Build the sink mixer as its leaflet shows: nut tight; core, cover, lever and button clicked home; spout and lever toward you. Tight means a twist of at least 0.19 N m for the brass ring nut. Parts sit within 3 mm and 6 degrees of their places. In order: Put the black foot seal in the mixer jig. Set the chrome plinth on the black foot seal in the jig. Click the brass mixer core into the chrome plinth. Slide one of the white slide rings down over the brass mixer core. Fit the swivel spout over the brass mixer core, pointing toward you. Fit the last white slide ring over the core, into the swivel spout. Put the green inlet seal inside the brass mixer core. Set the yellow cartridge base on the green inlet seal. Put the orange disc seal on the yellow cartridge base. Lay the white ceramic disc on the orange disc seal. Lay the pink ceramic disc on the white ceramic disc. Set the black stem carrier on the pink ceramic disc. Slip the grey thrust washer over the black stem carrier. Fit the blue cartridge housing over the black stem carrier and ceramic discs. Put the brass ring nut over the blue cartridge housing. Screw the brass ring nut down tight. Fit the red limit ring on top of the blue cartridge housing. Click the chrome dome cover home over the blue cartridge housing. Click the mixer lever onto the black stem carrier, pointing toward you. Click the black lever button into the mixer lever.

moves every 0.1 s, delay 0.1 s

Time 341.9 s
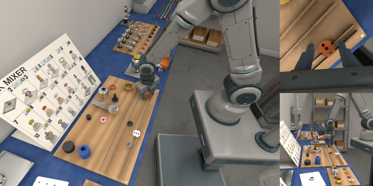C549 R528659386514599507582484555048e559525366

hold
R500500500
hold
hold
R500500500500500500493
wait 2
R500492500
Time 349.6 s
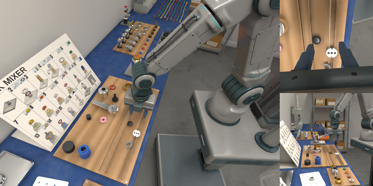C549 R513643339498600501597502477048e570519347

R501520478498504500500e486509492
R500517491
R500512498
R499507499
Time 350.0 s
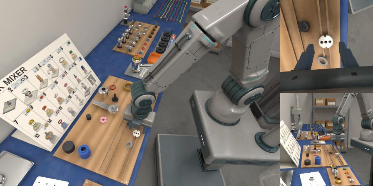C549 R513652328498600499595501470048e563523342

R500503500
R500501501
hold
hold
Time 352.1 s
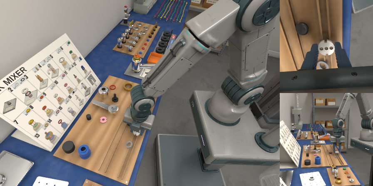C549 R513654329497600498595502470032e561525341

R498470538
R498473545
R497477548
R497479550
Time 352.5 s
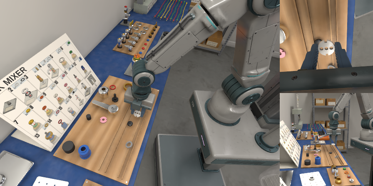C549 R512642346497600498595502469032e570519350

R498481550
R498482550
R498482551
R498483551
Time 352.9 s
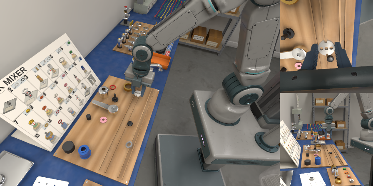C549 R512634368497600498595502469032e575516357

R498484552
R497484552
R497486553
R497488553
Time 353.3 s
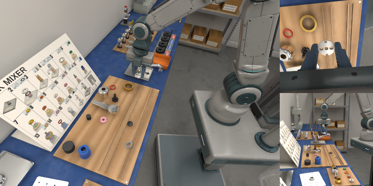C549 R511627390497600498595502469032e576516364

R497490553
R498490553
R498492553e489508523
R497495554500500500500
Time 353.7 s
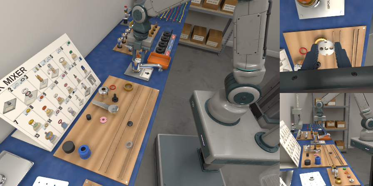C549 R511622413498600498595502469032e572518371

R497501552
R497505545
R498510530
R499513517
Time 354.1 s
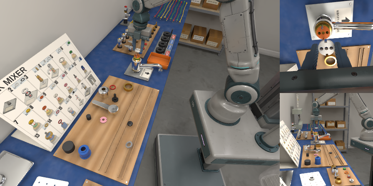C549 R510623434498600498595501469032e567523382

R500512506
R500508501
R500504499
hold
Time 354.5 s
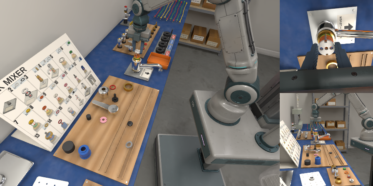C549 R510627437498600498595502469032e564526385

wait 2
R500501500
R500503500500500501500
R500504499
R500504500
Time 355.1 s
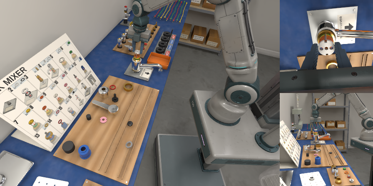C549 R510628437497600498595502470032e564526385

R499505500
R499505500
R500505500
R500505499
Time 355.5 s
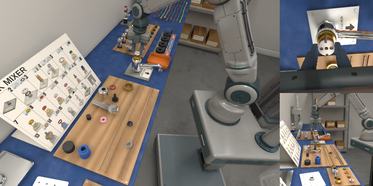C549 R510630437497600498595503470032e563527385

R500505499
R500505500
R500504500
R500504500
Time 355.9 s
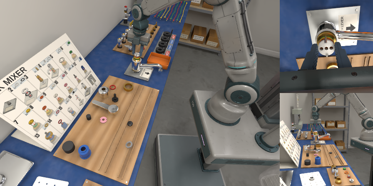C549 R510633437497600498595503469032e562528386

R500503500
hold
hold
R500501500500500500514
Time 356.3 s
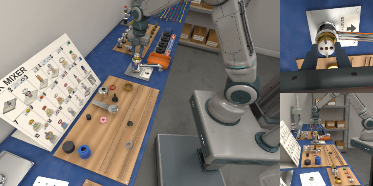C549 R510633437497600498595503469032e562528386

R500501500500500500510
hold
hold
R500496499
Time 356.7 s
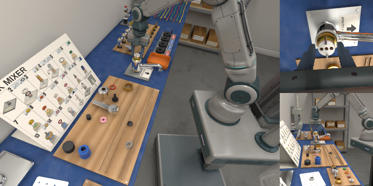C549 R510634437497600498595503469042e562528386

R500488497
R496483487500502500506
R490483472500505500500
R485490459500507500500
